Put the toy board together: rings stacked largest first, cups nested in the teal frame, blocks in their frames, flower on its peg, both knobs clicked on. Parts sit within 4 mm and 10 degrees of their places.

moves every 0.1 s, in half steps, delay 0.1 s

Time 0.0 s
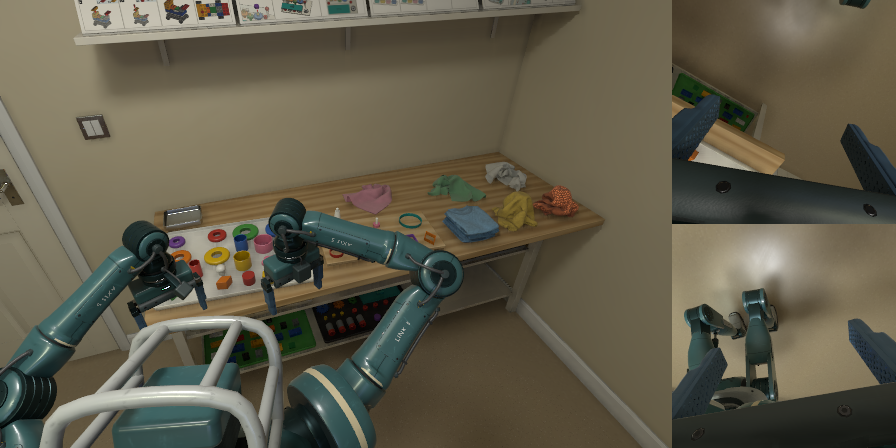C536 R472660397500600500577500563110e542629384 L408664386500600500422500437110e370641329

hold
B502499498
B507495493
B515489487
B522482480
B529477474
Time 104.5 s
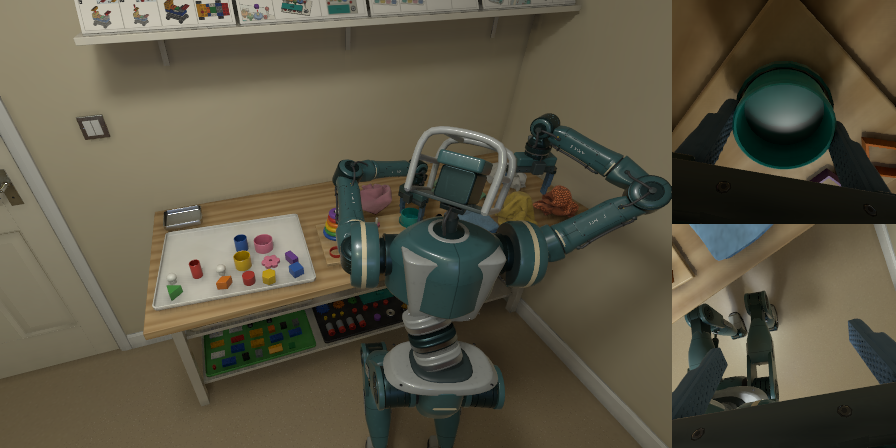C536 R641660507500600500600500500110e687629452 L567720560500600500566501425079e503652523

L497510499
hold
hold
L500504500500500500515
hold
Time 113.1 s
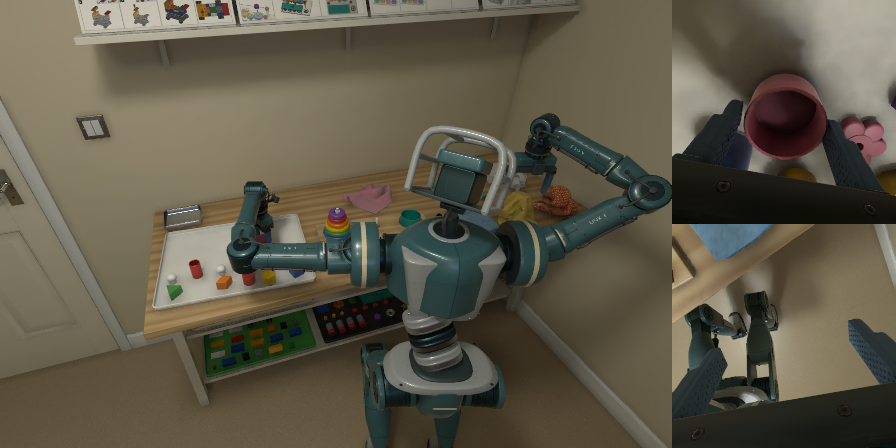C536 R641660507500600500600500500110e687629452 L425721525500600500563500423070e430673450

L500500500500500500496
L500500500500500500496
hold
L500500500500500500496
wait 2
L500490500
L500478500500500500505
L500464500
L502454499
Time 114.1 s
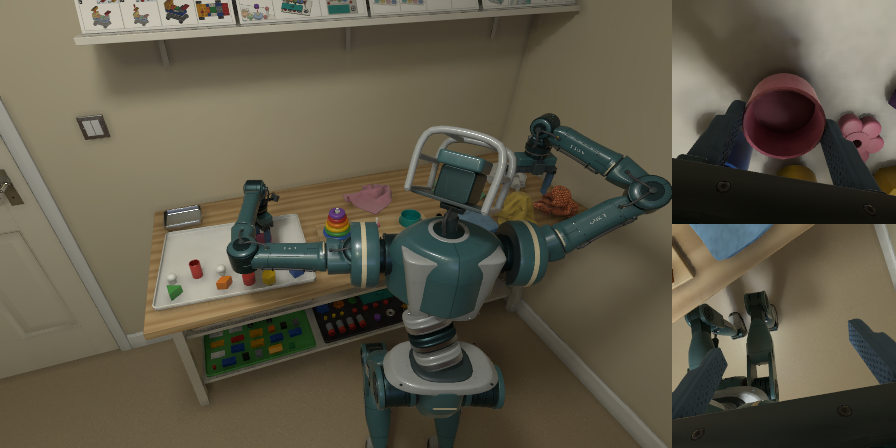C536 R641660507500600500600500500110e687629452 L425718525500600500563500423068e430673451

L506442503
L512432509
L524432523
L542440538
L558462550
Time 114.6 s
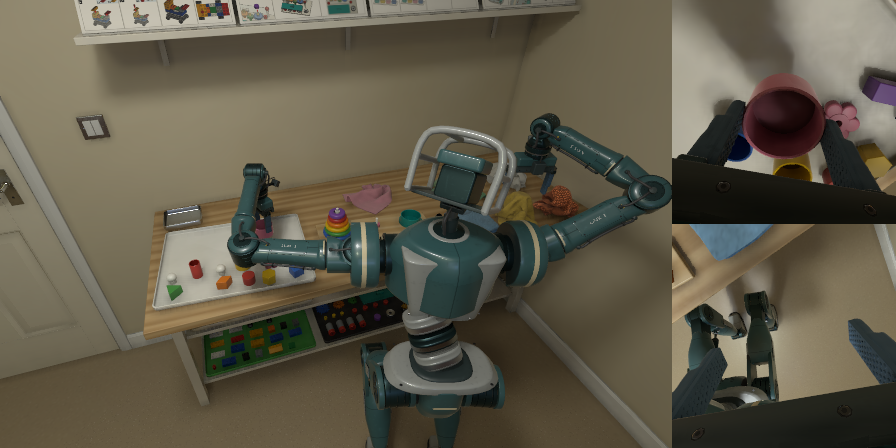C536 R641660507500600500600500500110e687628452 L429701528500600500563500423068e431668458

L568482556
L570496555
L567500554e517470550
L568498556
L569494557
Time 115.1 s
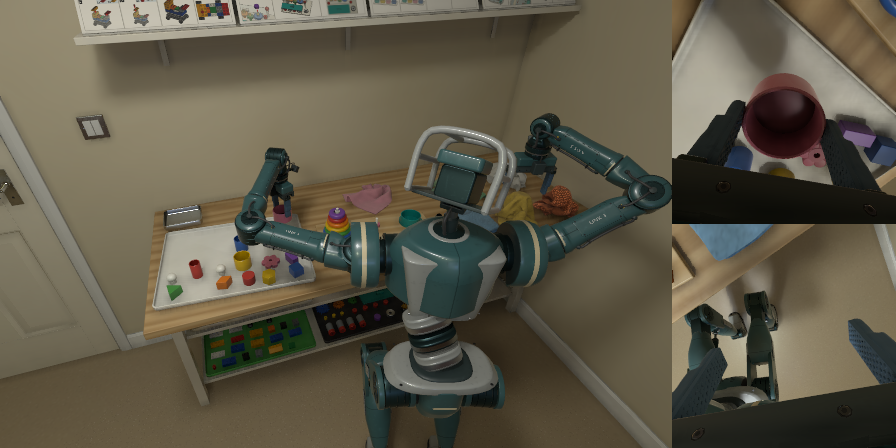C536 R641660507500600500600500500110e687628452 L447698543499600500563500423068e435660473

L572496558
L573498555
L574498554
L574498554
L578498552e547478558
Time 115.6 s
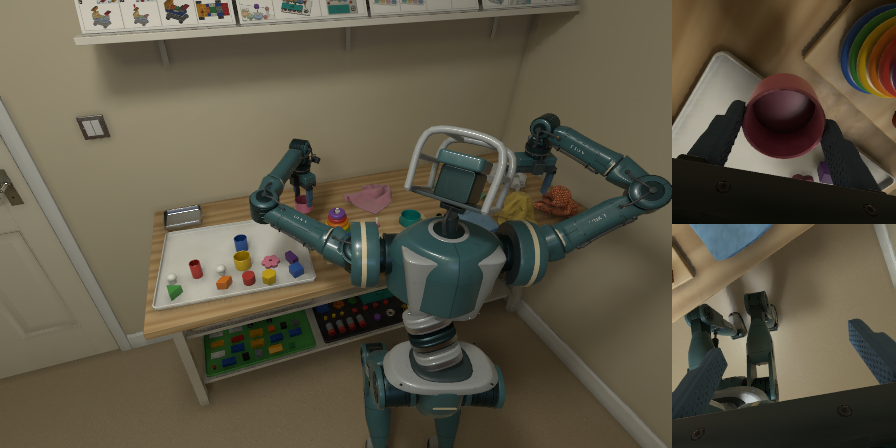C536 R641660507500600500600500500110e687628452 L466697558500600500563500423068e444654490

L580498549
L584498540
L586502530
L587500524
L589498519
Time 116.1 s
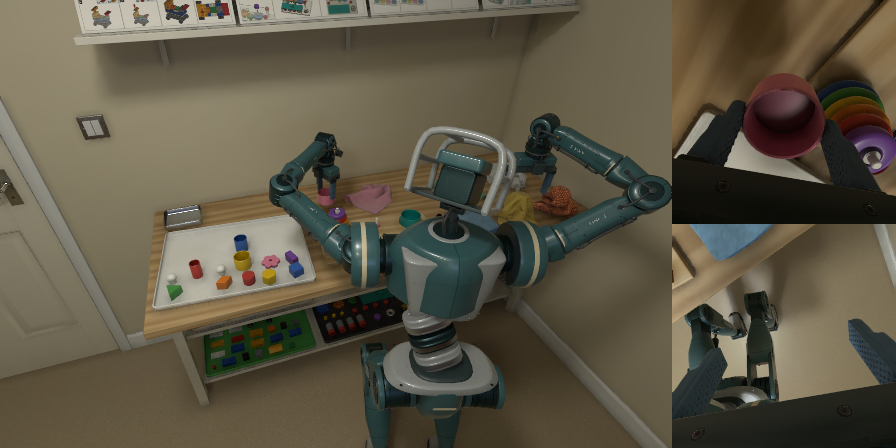C536 R641660507500600500600500500110e686629452 L488697569500600500563500423068e457651503

L593498510
L595500501
L595502492e543486526
L589504486
L588504485
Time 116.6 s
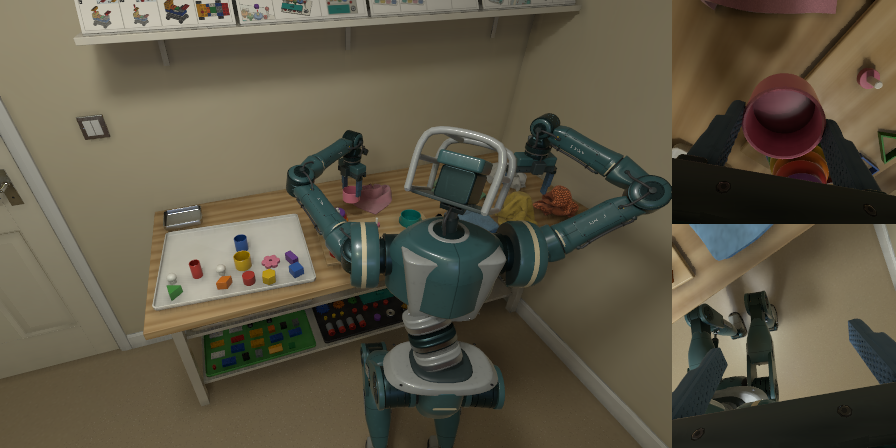C536 R641660507500600500600500500110e687628452 L513697570499600500563500423068e469648511

L587506483
L587504483
L587502483
L587500483
L586500486
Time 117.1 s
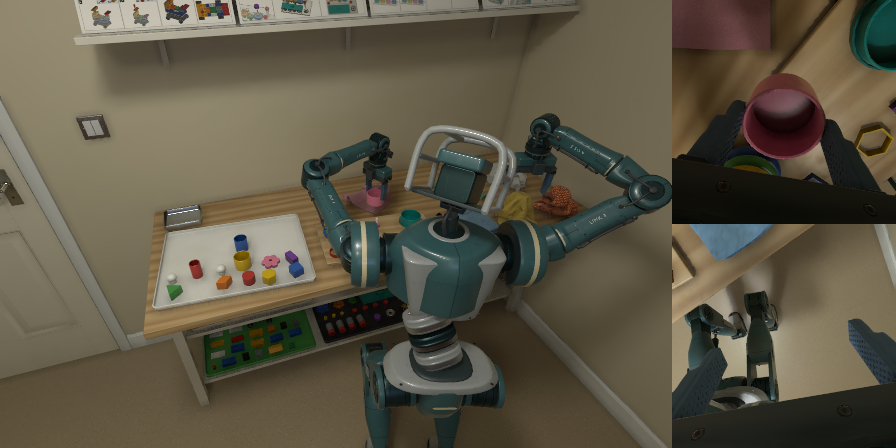C536 R641660507500600500600500500110e687628452 L539698566500600500563500423068e482647517

L588500485e563490515
L588502485
L583504485
L573508486
L556514489
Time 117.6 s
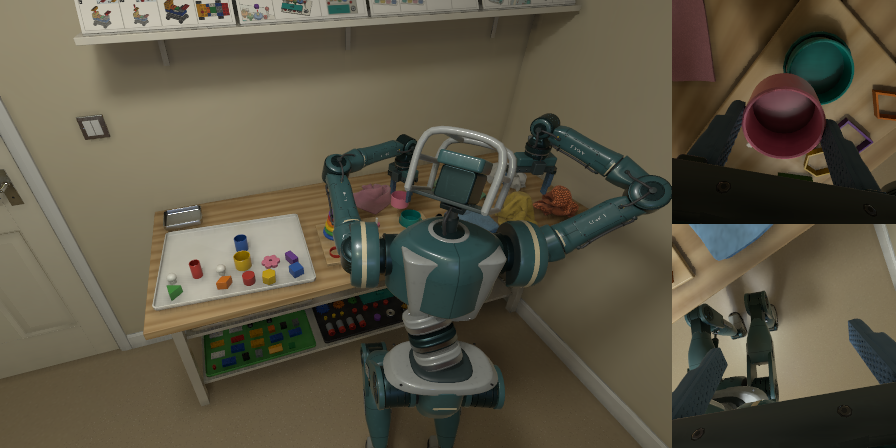C536 R641660507500600500600500500110e687629452 L559699562499600500563500423068e498646521

L539520492
L522524494
L511524499
L503524501
L500522500
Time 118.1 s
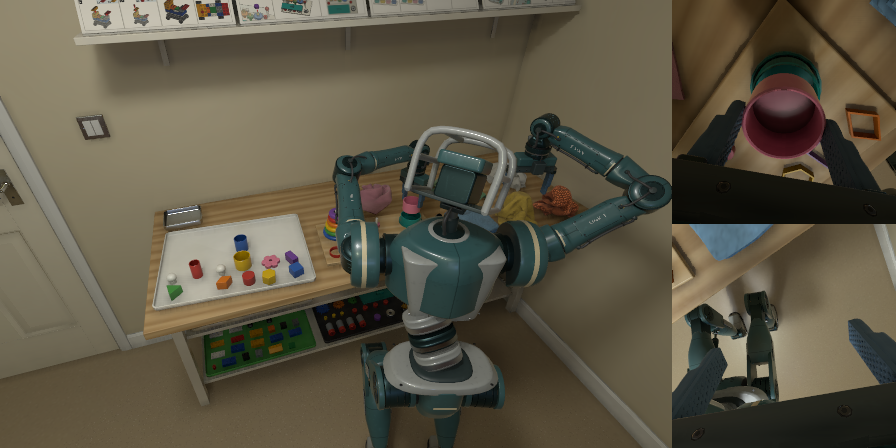C536 R641660507500600500600500500110e687629452 L567704561500600500563500423068e503648522

L500514500
hold
hold
hold
L500504500
L501510497
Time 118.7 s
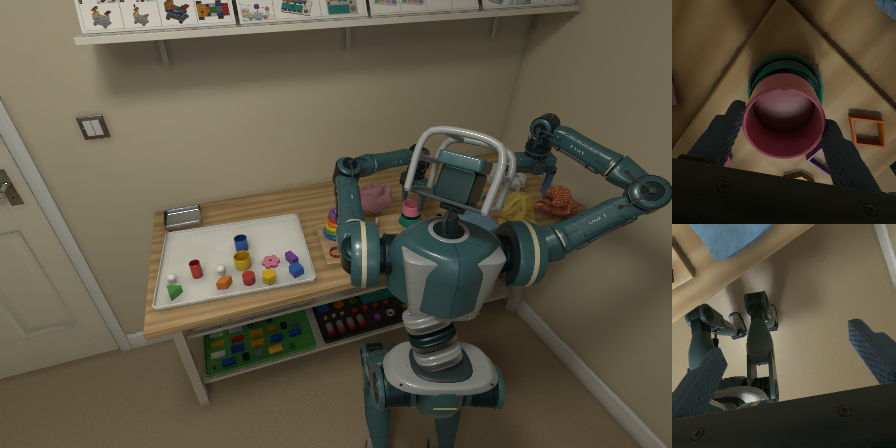C536 R641660507500600500600500500110e687629452 L567707561500600500563500423068e502649523

L501514497
L500512500
L500512500
L500512500
L500508500
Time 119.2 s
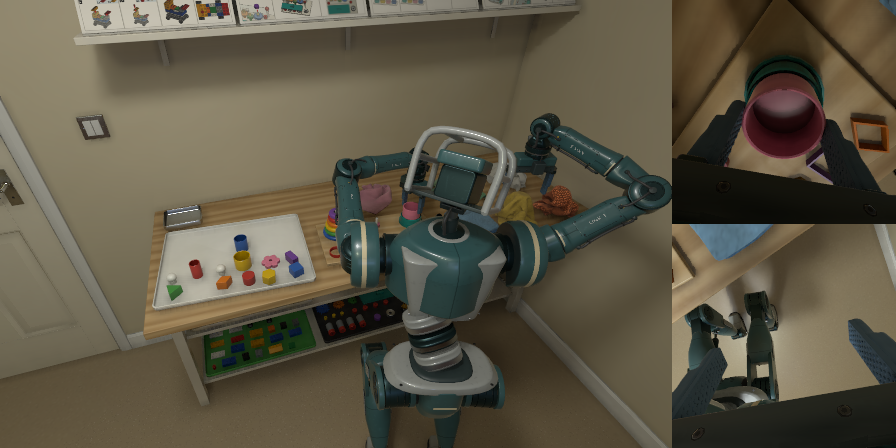C536 R641660507500600500600500500110e687629452 L567710561500600500563500423068e502651523

hold
hold
L500506500
L500514500
L500516500
L500516500
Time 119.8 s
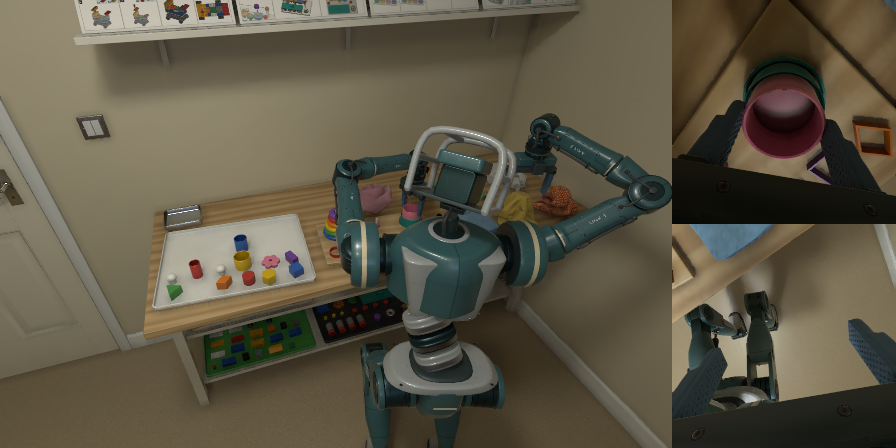C536 R641660507500600500600500500110e687629452 L567713561500600500563500423068e502652523

L502516499
L502518499
L502518499
L500516500
L500510500
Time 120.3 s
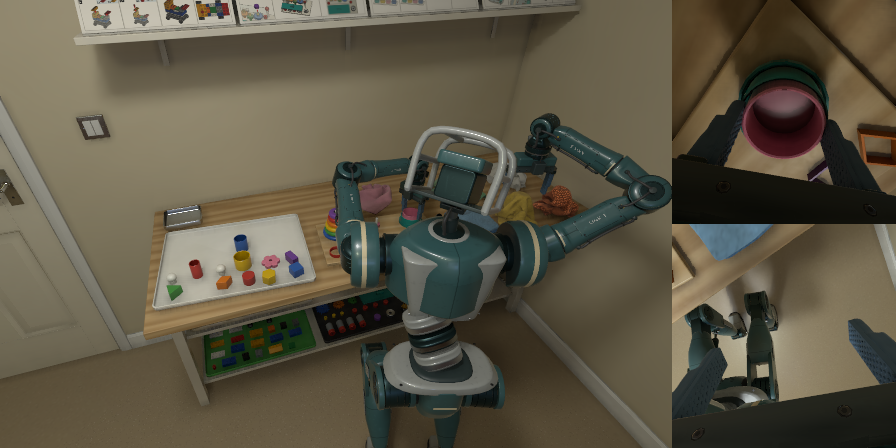C536 R641660507500600500600500500110e687629452 L567716560500600500563500423068e502654524

hold
hold
L500510500500500500514
L500510500500500500512
hold
hold
